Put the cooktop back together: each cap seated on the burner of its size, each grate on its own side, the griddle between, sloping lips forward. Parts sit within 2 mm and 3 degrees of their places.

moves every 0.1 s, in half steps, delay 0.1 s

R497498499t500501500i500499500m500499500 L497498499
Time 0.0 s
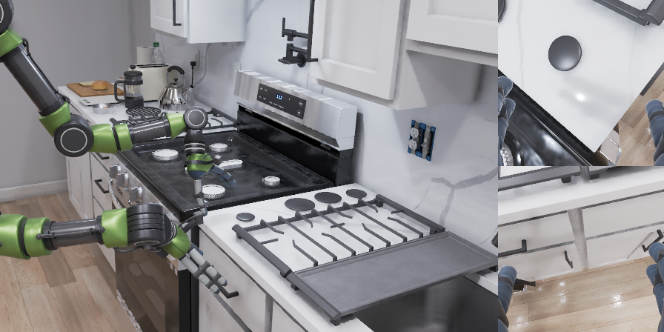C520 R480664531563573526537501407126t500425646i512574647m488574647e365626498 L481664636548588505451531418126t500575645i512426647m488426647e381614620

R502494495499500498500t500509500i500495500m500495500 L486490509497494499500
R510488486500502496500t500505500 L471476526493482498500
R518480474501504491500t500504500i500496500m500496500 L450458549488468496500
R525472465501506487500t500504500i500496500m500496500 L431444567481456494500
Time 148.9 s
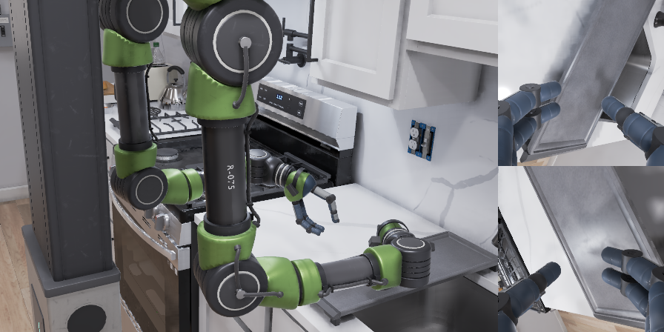C520 R578652525501571571498571429040t500471645i512528647m488528646e494618447 L553652569560571464561430463040t500529645i512472646m488472647e440618544

B502474500
B502480500
B502485500
B501491500
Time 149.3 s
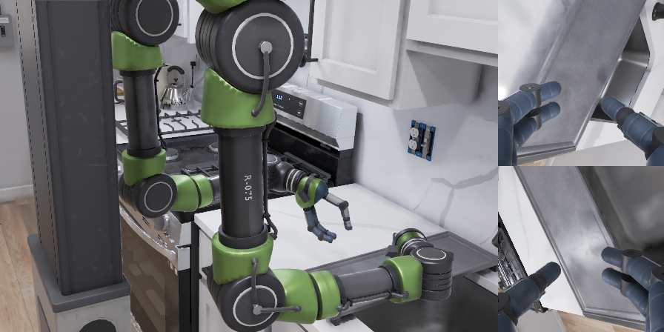C520 R583652516501571571498571429040t500471645i512528647m488528646e500618438 L559652560560571464561430463040t500529645i512472646m488472647e446618535

hold
hold
hold
hold
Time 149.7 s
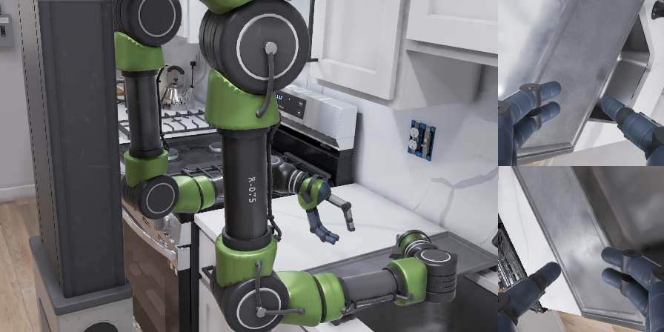C520 R584652515501571571498571429040t500471645i512528647m488528646e502618436 L560652559560571463561429463040t500529645i512472646m488472647e448618533

hold
hold
R519516510 L518516513
R538534526 L537534529
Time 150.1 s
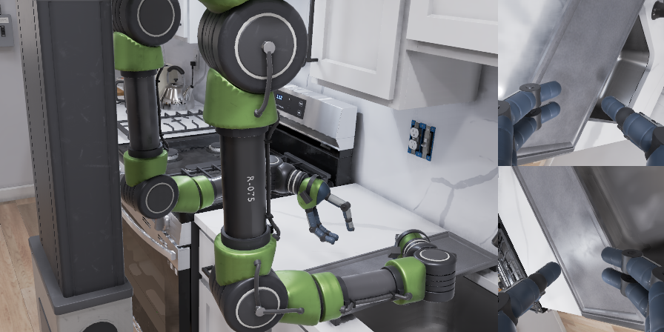C520 R584652515501571571498571429040t500471645i512528647m488528646e502618436 L560653559560571463561429464040t500529645i512472646m488472647e448618533

R561556543 L557554549
R574570555 L572568560
R584576558 L580574566
R585574560 L582574565
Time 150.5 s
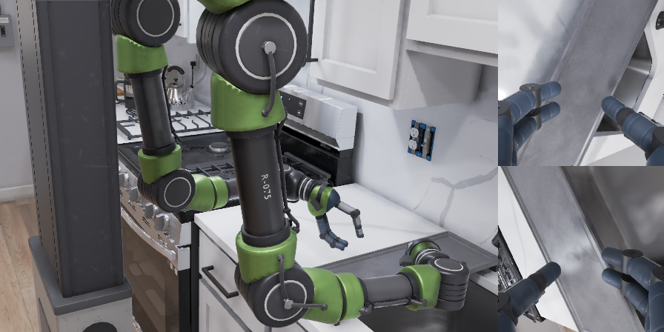C520 R594661522501571571499571429040t500471645i512528647m488528646e512617440 L569661567560571463561429464040t500529645i512472647m488472647e456618540

R579562556 L581560557
R572546554 L577544546
R567530552 L575530534
R556520552 L571520523
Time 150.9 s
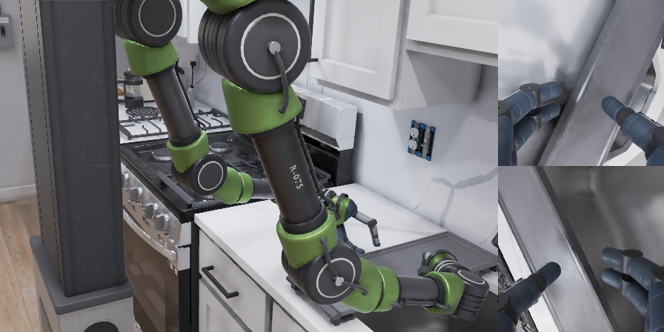C520 R607672532501570571498571430040t500471645i512528647m488528646e530612448 L583671576560570463560429464040t500529645i512472647m488472647e473612552

R535512549 L560514505
R513506544 L544506487
R493502539 L531502473
R483498534 L521498466
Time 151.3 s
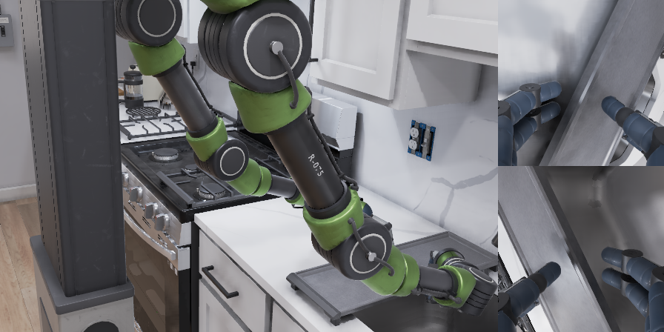C520 R613674540501571571498571429040t500471645i512528647m488528646e543605455 L592674577560571463561429464040t500529645i512472647m488472647e485606560

R483496523 L512496474
hold
R493498505
hold
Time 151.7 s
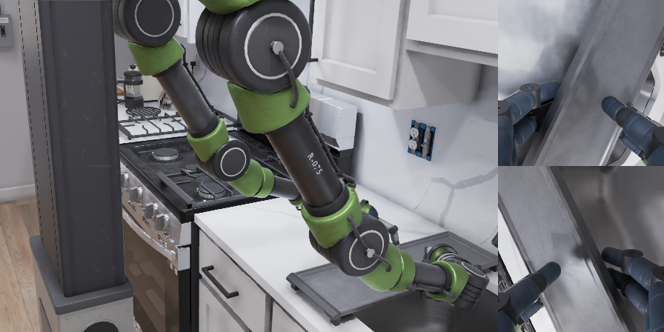C520 R611674544501571571499571429040t500471645i512528647m488528646e542605457 L594674573560571463561429463040t500529645i512472647m488472647e486606558

L499498498
hold
hold
hold
hold
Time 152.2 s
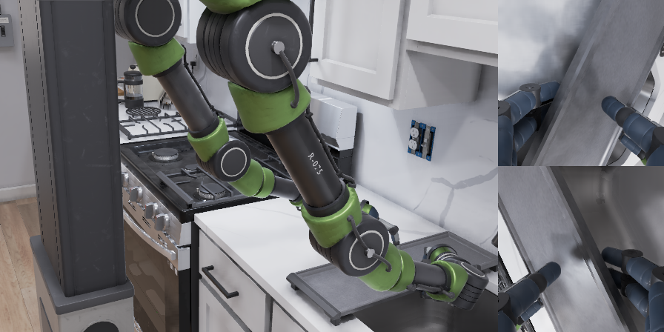C520 R611674544501571571498571429040t500471645i512528647m488528646e542605457 L595674573560571463561429464040t500529645i512472647m488472647e486606558

R497496499
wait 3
Rt500504500i500495500m500496500 Lt500497500i500504500m500504500
Rt500505500i500494500m500495500 Lt500496500i500505500m500505500
Lm500505500
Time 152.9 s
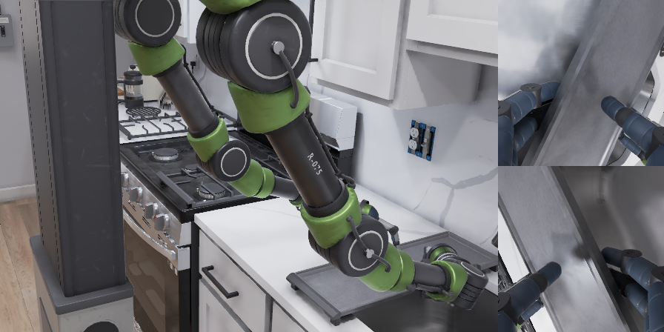C520 R611674544501571571498571429037t500473645i512526647m488526646e542605457 L595674573560571463561429464037t500528645i512474647m488473647e486606558

Rt500505500i500494500m500501500 Lt500496500i500505500m500499500
Rt500505500i500494500m500501500 Lt500496500i500505500
Rt500505500i500494500 Lt500496500i500505500
Rt500505500i500499500 Lt500496501i500505500
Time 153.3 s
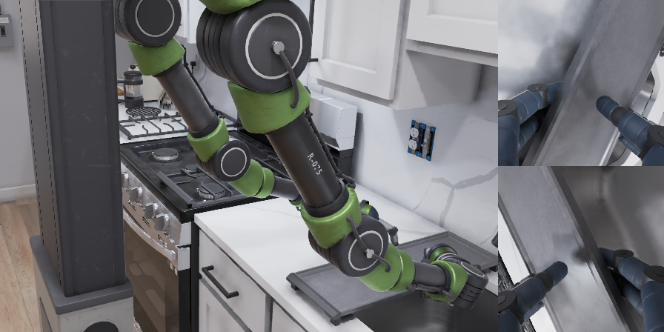C520 R611674544501571571498571429027t500479645i512520647m488526647e542605457 L595674573560571463561429464030t500523645i512479647m488473647e486606558

Rt500505500 Lt500496501i500499500
Rt500505500i500500499 Lt500496500i500499500
Rt500505500 Lt500494500
Rt500505500 Lt500494500
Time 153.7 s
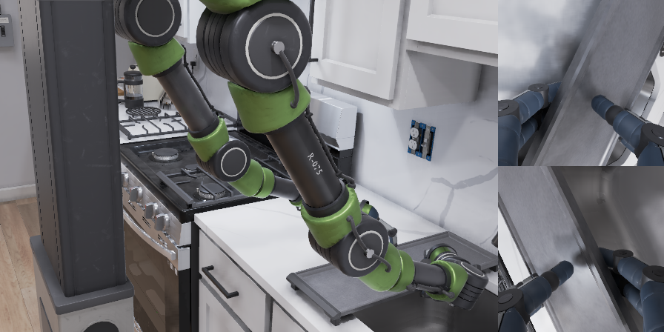C520 R611674544501571571498571429022t500485645i512521647m488526647e542605457 L595674573560571463561429464026t500519646i512479647m488473647e486606558

Rt500505500 Lt500495500
Rt500505500 Lt500494500
Rt500505500 Lt500494500
Rt500505500 Lt500495500
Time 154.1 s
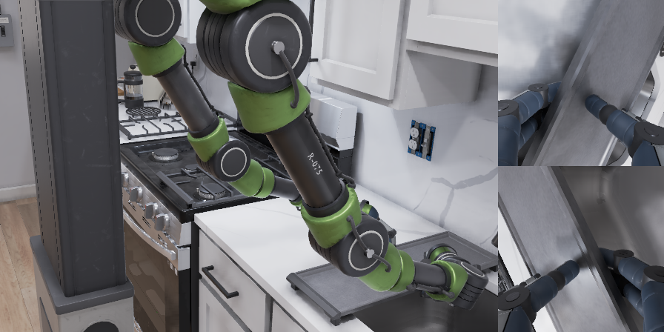C520 R611674544501571571498571429016t500490645i512521647m488526647e542605457 L595674573560571463561429464019t500512646i512479647m488473647e486606558

Rt500503498i500496499m500497499 Lt500494500
Rt500509495i500490497m500491498 Lt500495497i500505498m500505499
Rt500514491i500485495m500485496 Lt500489494i500511496m500511497
Rt500514492i500484494m500486496 Lt500484490i500517494m500516495
Ri500484494 Lm500514496
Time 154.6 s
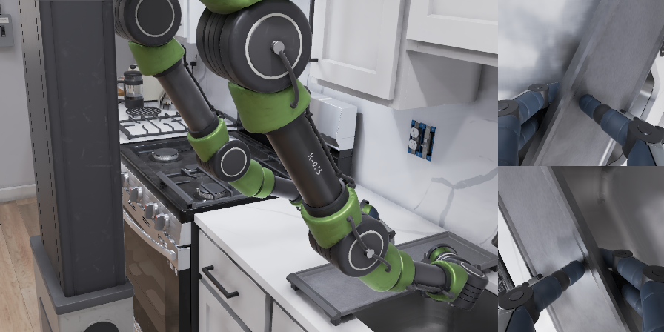C520 R611674544501570571498571430009t500495643i512519647m488523646e542605457 L595674573560571463561429464011t500506644i512480646m488475646e486606558

Rt500512495m500488497 Li500516494
Ri500484494 Lt500488494i500516494
Rt500511495
hold
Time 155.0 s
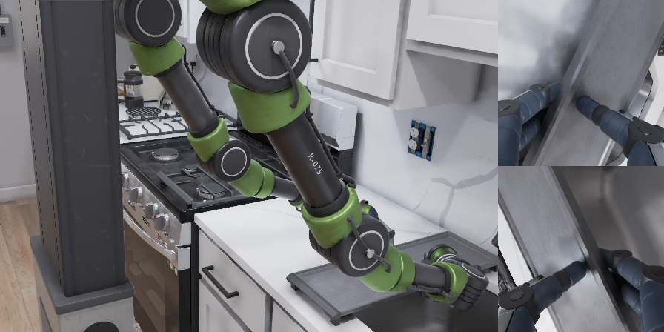C520 R611674544501570572499572430007t500497643i512519647m488522645e542605457 L595674573561570463560428464008t500504643i512481646m488477645e486605558

hold
R495480498 L497480497
R490464495 L492464495
R474454486i500483493 L475454486
R455446476t500508496i500481492m500486496 L457446476t500491496i500519493m500514497
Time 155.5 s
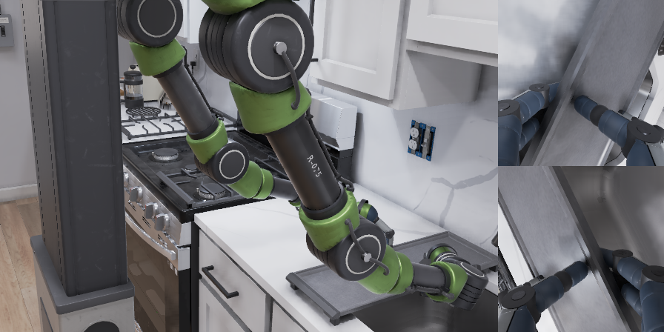C520 R610673543501570571498571430006t500499642i512520647m488523646e540607456 L594673573561570463560429464007t500502642i512480647m488476645e485607557

R440436467499500496500 L440438467504500499500
R436420462 L436420466t500493497i500520492
R449418468 L447418473
R464428477499500496500t500506498i500480492 L463428480504498499500
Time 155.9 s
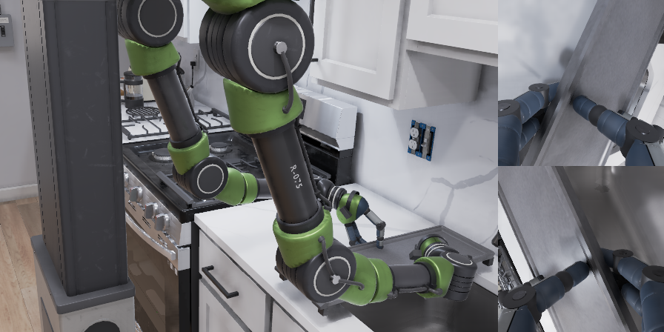C520 R602664539501570572499572430006t500499642i512520647m488523646e528613449 L586664568562569463559428464006t500501642i512480647m488476646e473613550

R481450488 L479452489
hold
L496482500503500503500t500494497i500521491
Ri500479491m500486496
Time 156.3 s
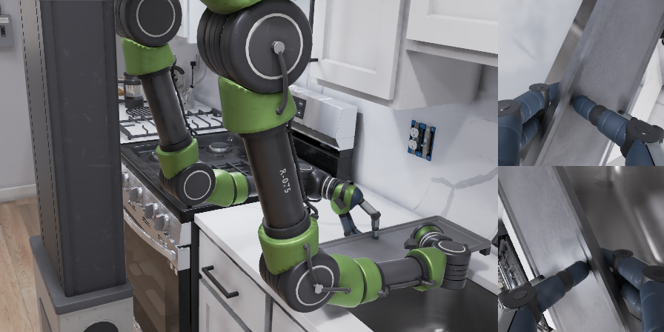C520 R599658537502569572500572431005t500499642i512520647m488523646e521615446 L583658567563569463558427464006t500501642i512480647m488476646e467615545

L495488498
hold
B500501500
Lt500495498m500514496 B500504500
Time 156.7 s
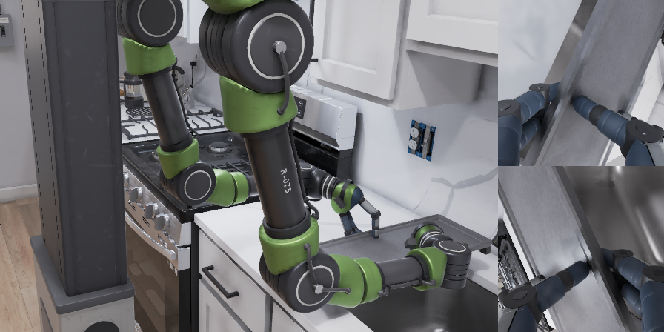C520 R599657537502569572500572431005t500499642i512520647m488523646e521615446 L583657567563569463558427463006t500501642i512480647m488476646e466615545

R497492497t500504498 B500508500
B499513500
B499517500
B499522500
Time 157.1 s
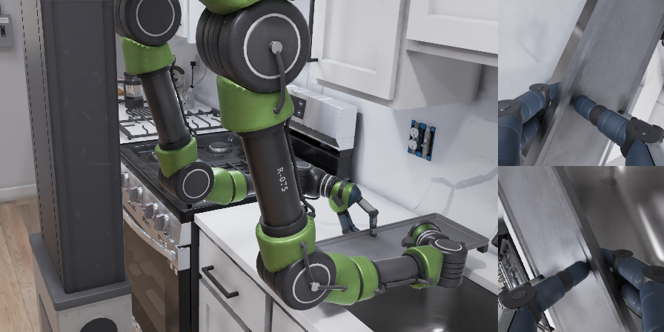C520 R597657540502569573500573431005t500499642i512520647m488523646e519615448 L581658570562569463558428463006t500501642i512480647m488477645e465615548

B499526500
Rt500504499i500478490 B499530500
B499534500
Lt500496499i500522490 B499538500
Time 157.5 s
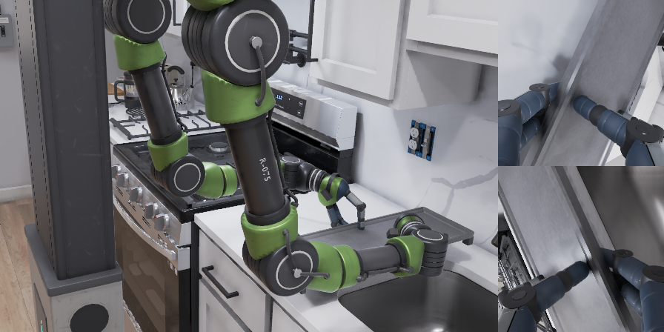C520 R591657550502569572500572431006t500499642i512520647m488523646e514615457 L575657580563569463558427463006t500501642i512480647m488477645e459615557

B499542501
B498545501
B498549500
B498552500
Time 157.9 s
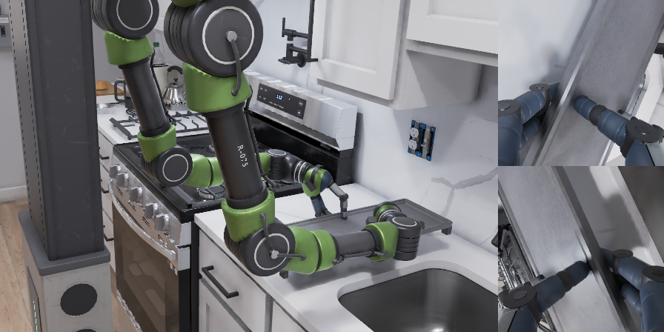C520 R582657566502569572500572431005t500499642i512520647m488523646e505615473 L566658596563569463558427464006t500501642i512480647m488477645e451615572

B498555500
B498558500
B498561500
B498563501
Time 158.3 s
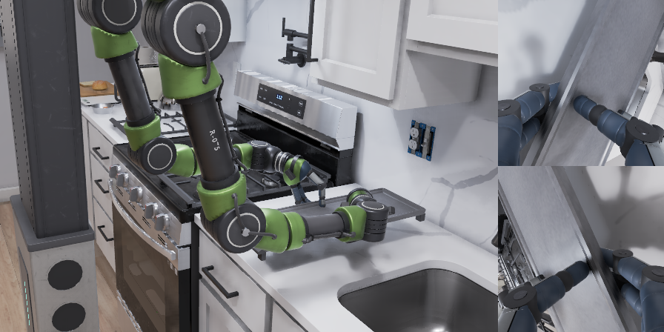C520 R570657586502569573500573431005t500499642i512520647m488523646e493615492 L553657616563569463558427464006t500501642i512480647m488477645e439615592

Rt500503499i500477489m500485495 B498565501
B498567500
Li500523489 B497569500
B497570500
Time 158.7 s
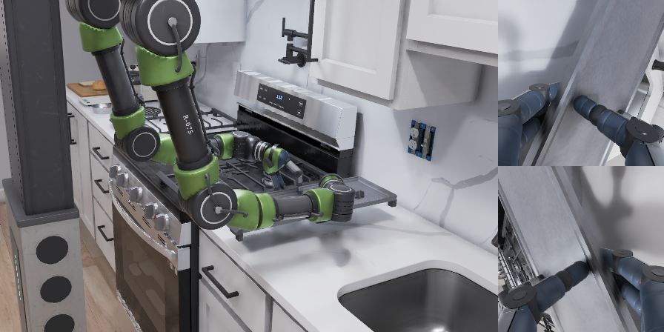C520 R555657611502569572500572431005t500499642i512520647m488523646e479615516 L539657640563569463558427464006t500501642i512480647m488477645e425615616

B497572500
B498573500
B498573501
B498573501
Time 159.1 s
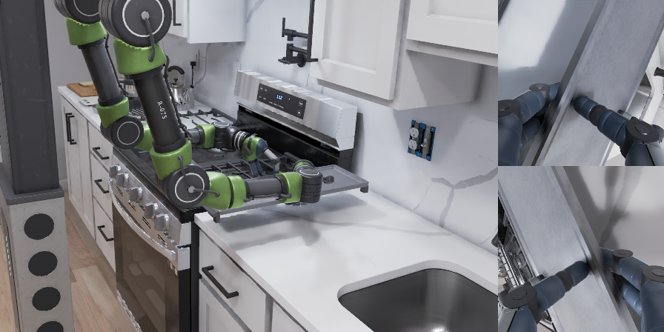C520 R539657637502569572500572431005t500499642i512520647m488523645e464615542 L523657667563569463558427464006t500501642i512480647m488477645e409615642

B497574500
B497574500
B497573500
B497572500
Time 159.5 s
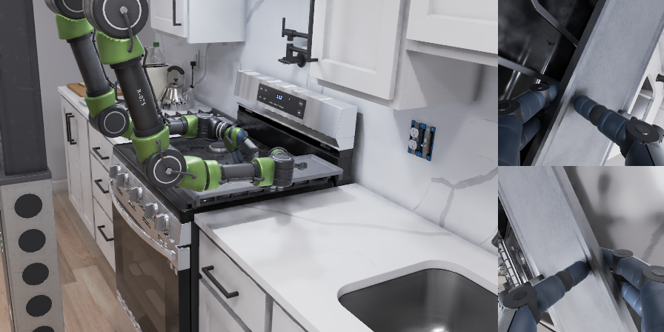C520 R524657664502569572500572431005t500499642i512520647m488523645e448615569 L507657694563569463558427464006t500501642i512480647m488477645e393615669

B497571500
B498570501
B498569501
B498567500
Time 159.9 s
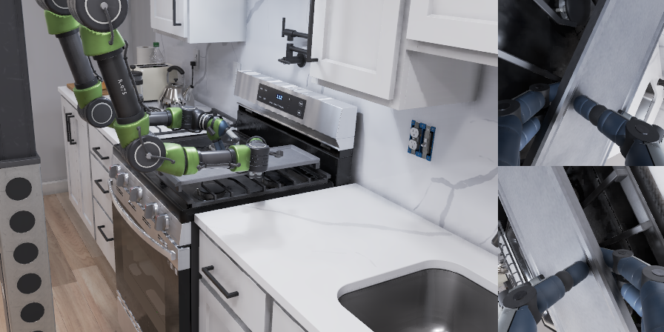C520 R508657690502569572500572431005t500499642i512520647m488523645e432615595 L491657720563569463558427464006t500501642i512480647m488477645e377615695

B498565500
B498563500
B498560500
B498557500
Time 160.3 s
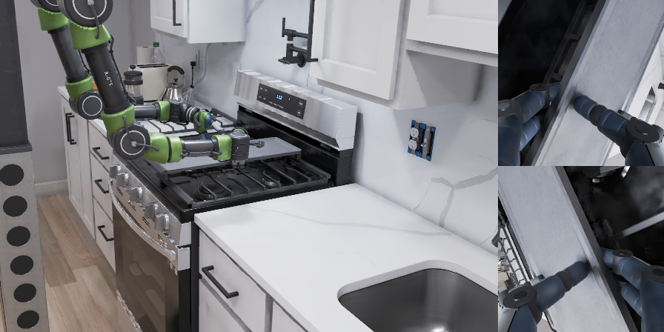C520 R494657714502569572500572431005t500499642i512520647m488523645e418615620 L477657744563568463558427464006t500501642i512480647m488477645e363615719

B498555501
B498552500
B498548500
B498545500
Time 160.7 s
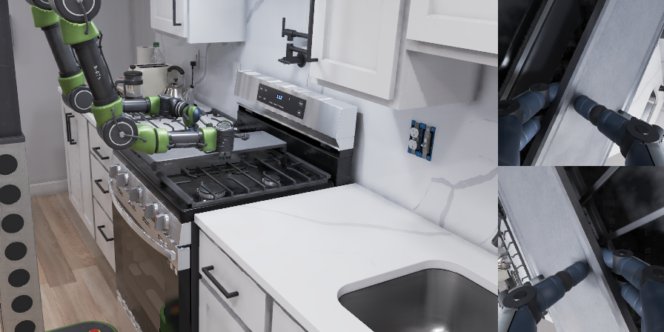C520 R482657734502569572500572431005t500499642i512520647m488523645e406615640 L466657763563568463558427464006t500501642i512480647m488477645e351615739

B498541501
B499537500
B499533500
B499530500
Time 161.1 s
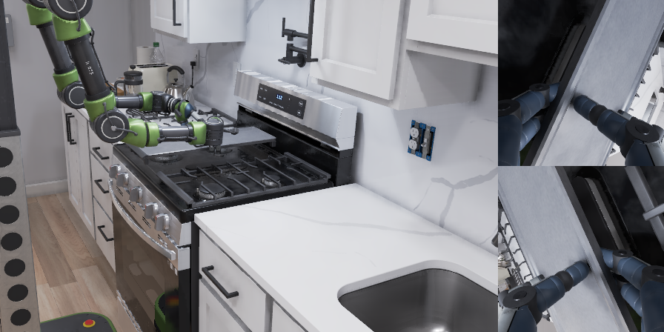C520 R473657749502569572500572431005t500499642i512520647m488522645e397615655 L457657778563568463558427464006t500501642i512480647m488477645e342615754

B499525500
B499521500
B499517500
B500512500
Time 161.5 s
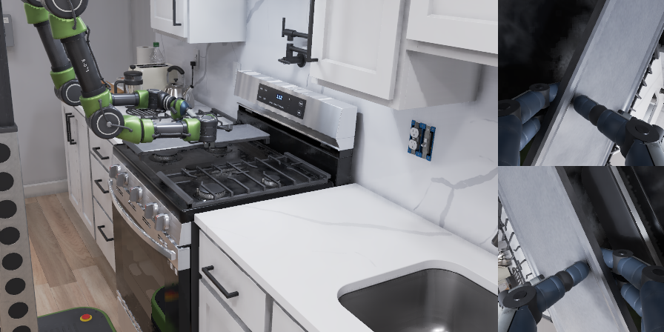C520 R468657758501569572500572431005t500499642i512520647m488522645e391615665 L451658787563568463558427464006t500501642i512480647m488477645e336615764

B500507500
B500503500
hold
hold
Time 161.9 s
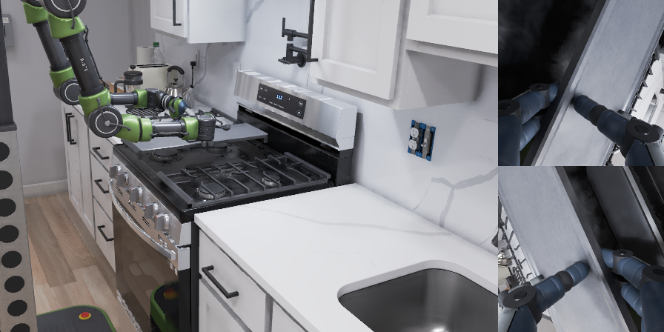C520 R466657760501569572500572431005t500499642i512520647m488522645e389615668 L450658789563568463558427464006t500501642i512480647m488477645e334615767

hold
hold
hold
R514504503500500500500 L511504507500500500500
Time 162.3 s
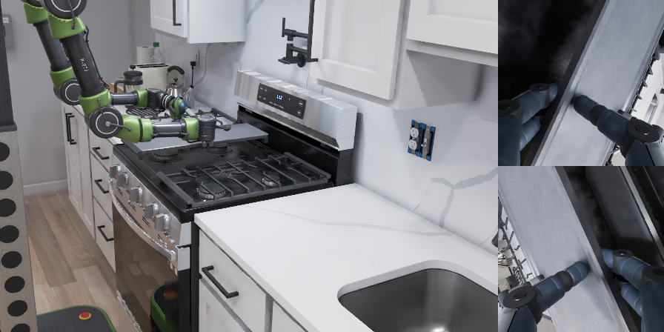C520 R467657759501569572500572431005t500499642i512520647m488523645e389615668 L450657789563569463558427464006t500501642i512480647m488477645e334615767

R533520509 L531520514
R549534516 L548534518
R554540518 L553540521
R539540513 L538540516
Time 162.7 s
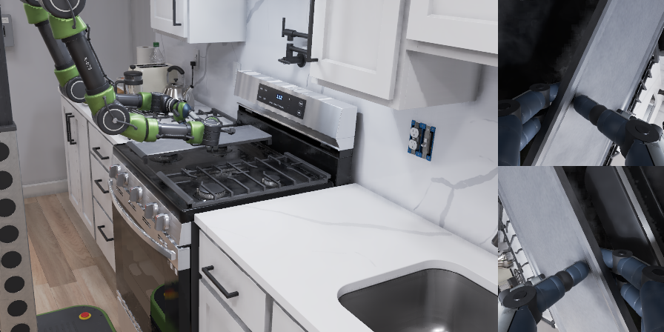C520 R472662761501568574500574432005t500499642i512520647m488522645e395613670 L455662791564567462557426465005t500501642i512481647m488477645e339613770

R522534507 L521534509
R504528500 L503528503
R497522497 L495522498
R494518496 L492518497
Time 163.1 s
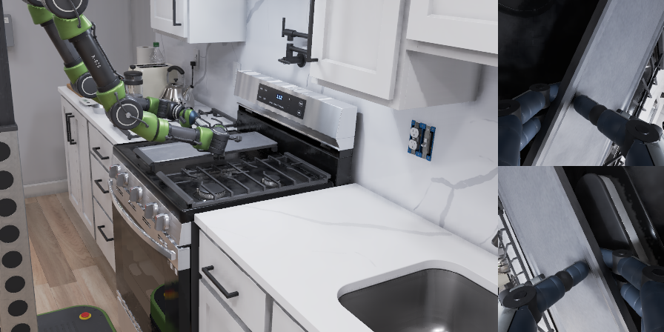C520 R477669763501568574500574432005t500499642i512520647m488522645e403610674 L460669793564567462557426465005t500502642i512481647m488477645e347610775

R496512495 L495514498
R499506496 L497508499
hold
hold
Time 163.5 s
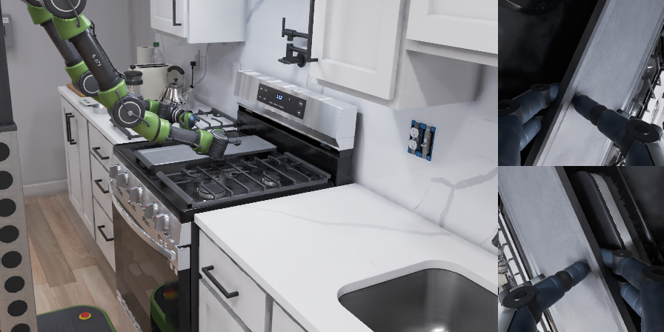C520 R476672763501568574500574432005t500498642i512519647m488522645e405609675 L460672793564567462557426465005t500502643i512481647m488478645e349609776

hold
hold
R497504499t500502499i500489495m500493498
Rt500501500i500501500m500500501
R499506498t500499500i500502500m500502500
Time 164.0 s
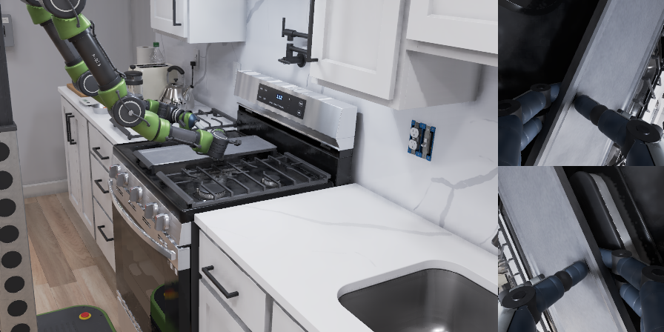C520 R476672763501568574500574432005t500498642i512519647m488521645e406608675 L460672793564567462557426465005t500502643i512481647m488479645e349608777

R499506496t500497500i500503500m500503500
Rt500496500i500503499m500503499
Rt500486501i500507499m500508500
Rt500478503i500505500m500507501
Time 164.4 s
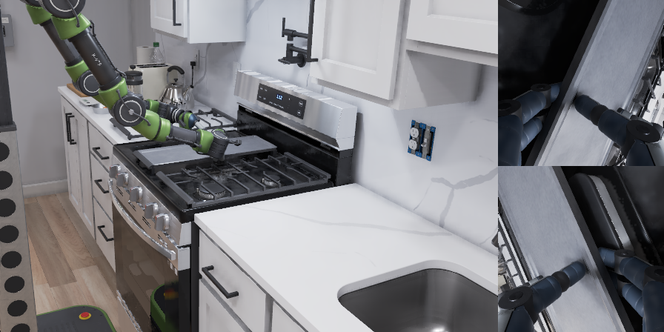C520 R477672763501568573501573432011t500495642i512522647m488524646e406608676 L460672793564567462557426465005t500503643i512482647m488479645e349608777

R498502494497500499500t500476502i500501500m500504501
R502498489492500495500t500488502m500499501
R509494478484500491500t500497500m500496500
R512490470478500487500t500502500
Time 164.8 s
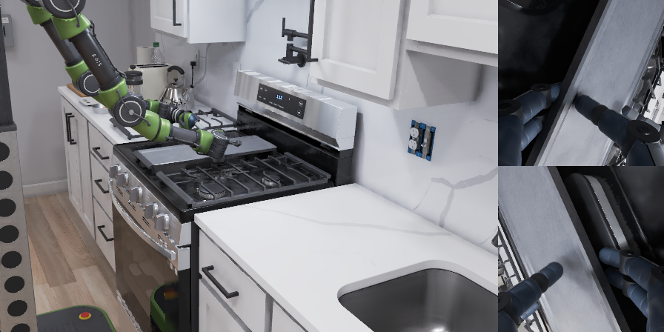C520 R477673762502570572501572430038t500472645i512526646m488529646e406608676 L460672793564567462557426465005t500503643i512482647m488479645e349608777

R515482466476500488500t500502500m500496500
R512462474481500490500
R502440482487502494500
R473428480489508500500
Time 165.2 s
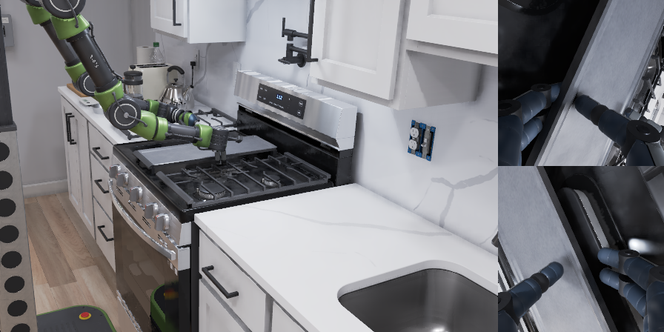C520 R479671758506577563505563422034t500474645i512525646m488525646e402610673 L460672793564567462557426465005t500503643i512482647m488479645e349608777

R438432472489516504500 L499496496
R404446461484524508500 L505496485
R381462455481530512500 L512496474
R368472451479534512500 L518496463
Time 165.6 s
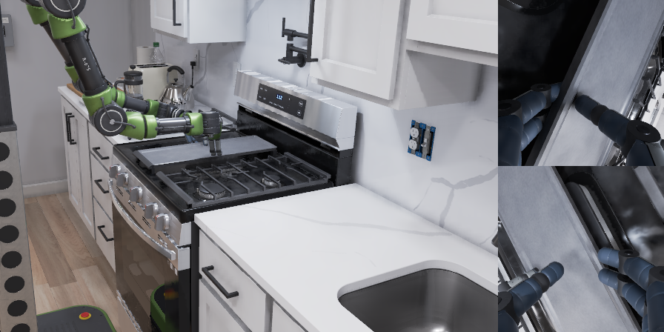C520 R472661754510582557499557418033t500474645i512525646m488524646e390615668 L460672793564567463557426465005t500503643i512482647m488479645e349608777

R364476446480536514500 L524496457
R368478445480536514500 L527496451
R374480445480534514500 L527496451
R392482453483530511500 L527496451
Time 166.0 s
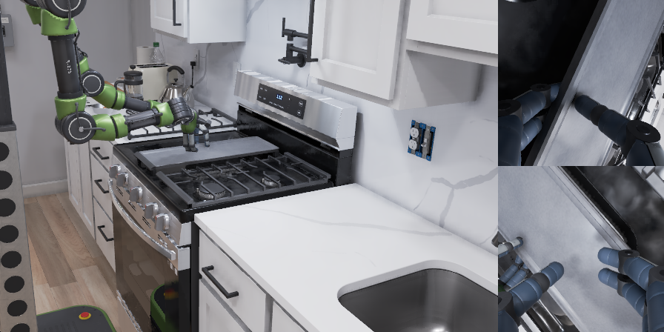C520 R451658746513589544479546413033t500474645i512525646m488524646e369618657 L462672789564567463557426465005t500503643i512482647m488479645e350608775

R414486464486524509500 L524496457
R447490477 L518496468
hold
R491498493
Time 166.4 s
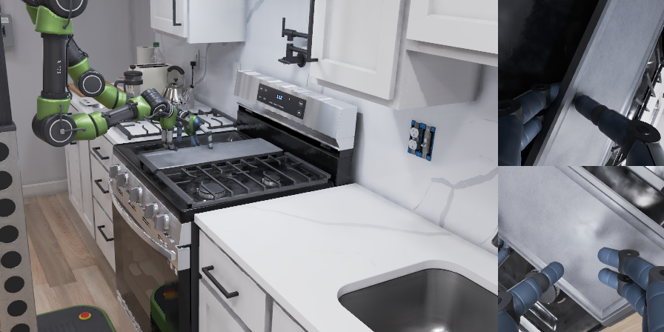C520 R436655740514593534464537414033t500474645i512525646m488524646e358617648 L465672782564568463558426465006t500503643i512482647m488478645e352608773

L505496492
R497500497498500501500
hold
hold
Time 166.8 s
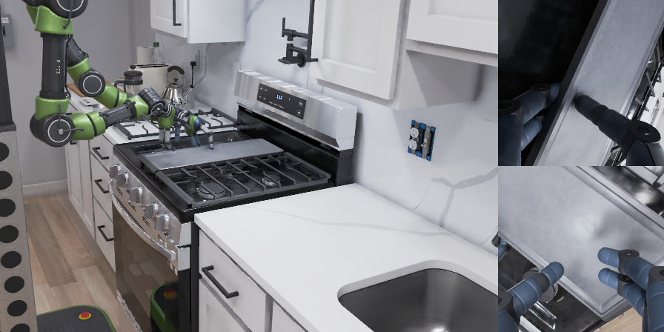C520 R435655739513593533463536414033t500474645i512525646m488524646e357617647 L466672782564567462557426465006t500503643i512482647m488479645e352608773

hold
R499498496
L505496492
L507496485
L511496479
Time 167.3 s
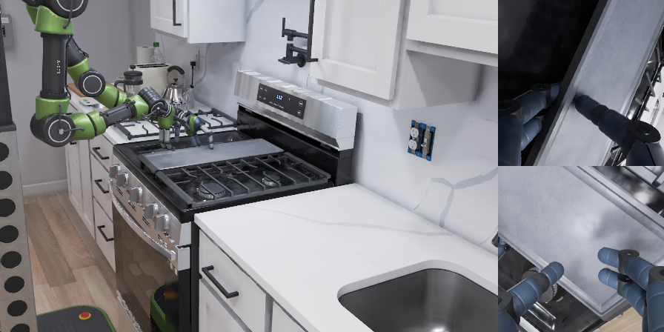C520 R435655740513594533463535414033t500474645i512525646m488524646e358617647 L466672781564567462557426465006t500503643i512482647m488479645e352608773

L512496474
L511496479
hold
L505496490
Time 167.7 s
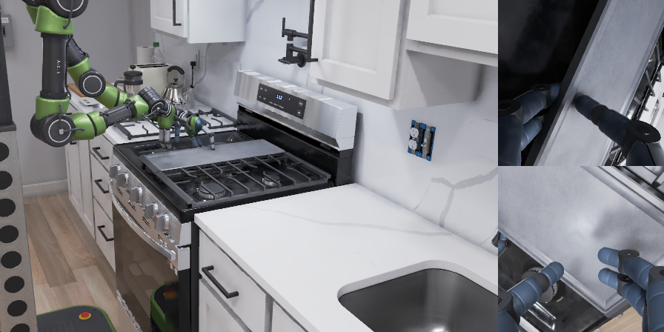C520 R435655740513594533463535414033t500474645i512525646m488524646e358617647 L468672779564567462557426465006t500503643i512482647m488479645e352608772

hold
hold
L502496493
L503496490
hold
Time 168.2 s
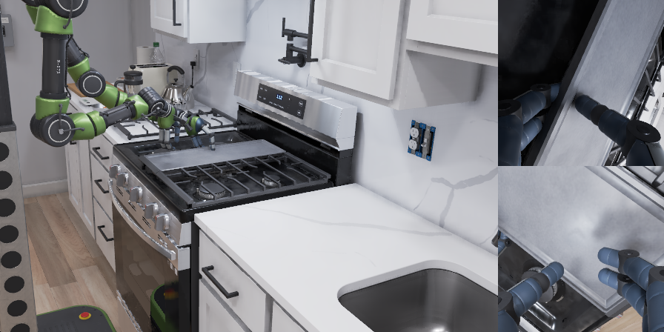C520 R435655740513594533463535414033t500474645i512525646m488524646e358617647 L468672779564567463557426465006t500503643i512482647m488479645e353608772

hold
hold
hold
L502504495t500496498i500516492m500509497
Lt500498499i500506498m500503499
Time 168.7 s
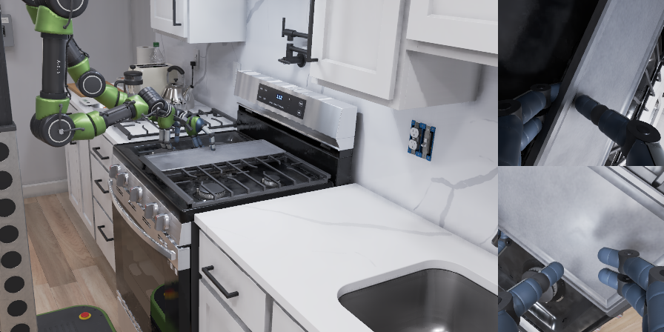C520 R435655740513594533463535414033t500474645i512525646m488524646e358617647 L468672778564567463557426465006t500503643i512482647m488479645e353608772

Lt500501500i500499500m500499500
L501506497t500502500i500498500m500498500
Lt500504501i500497500m500497500
Lt500505501i500496500m500496500
